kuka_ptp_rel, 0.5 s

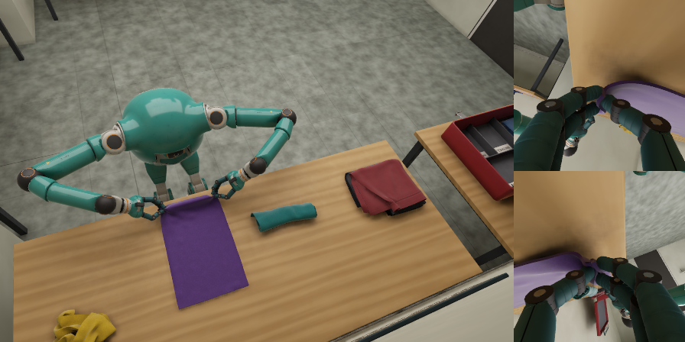R joints 84 97 -46 130 132 -47 -118, 412 -120 848, 0 77 -64, -93 22 28, 0, tips 0 -14 146, 12 5 147, -12 2 147. L joints 84 95 -46 125 135 -52 -124, 421 126 848, -5 -78 -63, 95 15 -27, 0, tips 0 10 145, 12 -5 147, -12 -6 147. Torso joints 278. Base. Camera 1116 -74 2130, -48 27 -83, 37 92 8

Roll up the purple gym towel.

R: PTP_REL {A1 -7.67, A2 2.63, A3 0.85, A4 -0.74, A5 14.60, A6 6.95, A7 -2.69}
R: GRIP(0.0)
R: SET_thumb({thumb_x 0.0, thumb_y 6.4, thumb_z -5.1})
R: SET_index({index_x 0.0, index_y -4.3, index_z -3.1})
R: SET_middle({middle_x 0.0, middle_y -5.0, middle_z -4.0})
L: PTP_REL {A1 -4.96, A2 1.90, A3 -1.48, A4 -1.63, A5 13.82, A6 5.16, A7 -0.90}
L: SET_thumb({thumb_x 0.0, thumb_y -13.6, thumb_z -10.1})
L: SET_index({index_x 0.0, index_y 11.1, index_z -8.1})
L: SET_middle({middle_x 0.0, middle_y 11.3, middle_z -7.7})
